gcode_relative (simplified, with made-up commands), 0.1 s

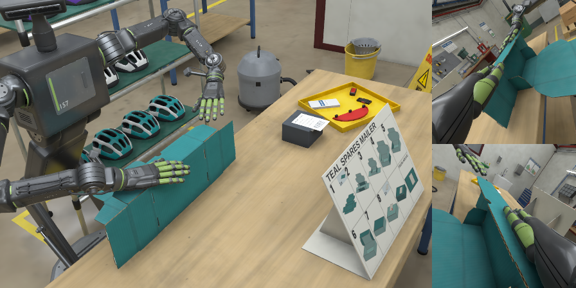R 501 -73 962, 4 40 -91, 49 79 37, 29, tips 56 104 74, 26 143 97, 4 153 102, -18 147 95, -40 123 85. L 423 284 982, 20 -34 -92, -46 80 -40, 30, tips 56 -104 74, 27 -144 97, 4 -153 102, -18 -145 98, -40 -123 85. Base. Camera 1268 -747 1768, -52 65 -55, 81 59 -7

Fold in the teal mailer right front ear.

T1 G91 G1 X0.4 Y-0.4 Z-0.4 A0.0 B0.0 C0.0 S28.9
T2 G91 G1 X2.7 Y-7.0 Z1.7 A0.0 B0.0 C0.0 S29.4
